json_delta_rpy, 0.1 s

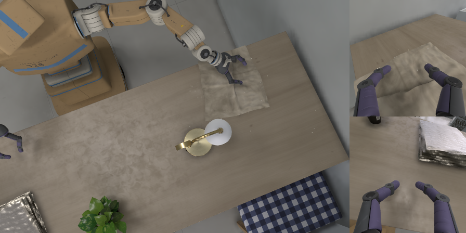R 504 -214 870, 67 2 -74, 17 -98 12, 34, tips 0 -26 146, 0 25 147. L 520 806 815, 49 69 -53, 82 -58 -1, 74, tips 0 45 146, 0 -45 147. Camera 772 382 1937, -16 6 -99, 36 93 0

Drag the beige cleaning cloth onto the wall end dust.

{"left": {"position": {"x": -0.1, "y": 0.8, "z": -8.7}}}
